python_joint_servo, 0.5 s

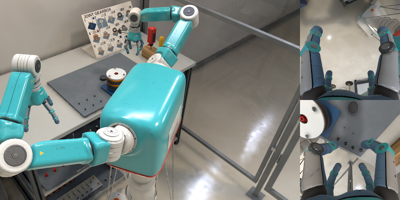R joints 55 130 -56 122 -62 79 -40, 264 -516 1063, 0 0 -100, -64 -77 -1, 61, tips 0 -37 123, 37 0 123, 0 37 123, -37 0 123. L joints 96 76 -46 116 -54 114 -16, 322 270 1203, 0 0 -100, 0 -100 0, 126, tips 0 73 123, 73 0 123, 0 -73 123, -73 0 123. Torso joints 435. Base. Camera -266 888 1947, 21 -74 -64, -94 -33 6
right.servo_j([0.961, 2.261, -0.975, 2.123, -1.076, 1.383, -0.697])
right.gripper.move(0.061)
right.move_thumb(0.000, -0.037, 0.123)
right.move_index(0.037, 0.000, 0.123)
right.move_middle(0.000, 0.037, 0.123)
right.move_ring(-0.037, 0.000, 0.123)
left.servo_j([1.683, 1.325, -0.800, 2.029, -0.949, 1.993, -0.287])
left.gripper.move(0.126)
left.move_thumb(0.000, 0.073, 0.123)
left.move_index(0.073, 0.000, 0.123)
left.move_middle(0.000, -0.073, 0.123)
left.move_ring(-0.073, 0.000, 0.123)
torso.move(0.435)
base.move(0.000, 0.000, 0.000)

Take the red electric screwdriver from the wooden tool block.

right.servo_j([0.947, 2.231, -1.019, 1.668, -1.072, 1.547, -1.183])
right.gripper.move(0.062)
right.move_index(0.038, 0.000, 0.123)
